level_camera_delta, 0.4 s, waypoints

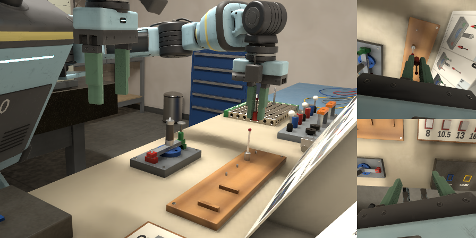R -104 98 513, 0 100 0, -31 0 -95, 70. L 183 181 737, 1 100 0, 83 -1 -56, 13. Camera 310, 1 26 96, 100 -4 0

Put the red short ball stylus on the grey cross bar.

R500500500 L350514473500500501496
